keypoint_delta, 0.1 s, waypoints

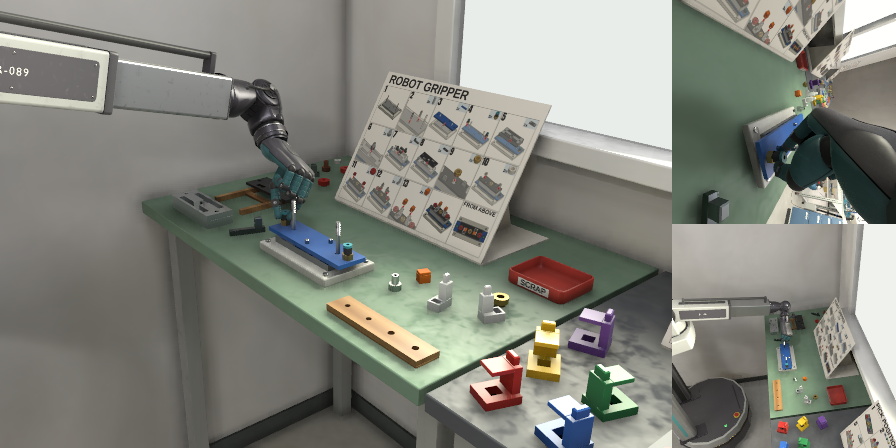R -93 470 1204, -24 87 -44, 88 0 -48, 0, tips 12 37 122, 16 59 122, 7 32 70, -8 29 64, -17 31 57. Base. Camera 529, 0 38 93, 100 0 0

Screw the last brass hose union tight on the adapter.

R504499502495499502495500501t509513496i501494499m500500501r500500499l501500501
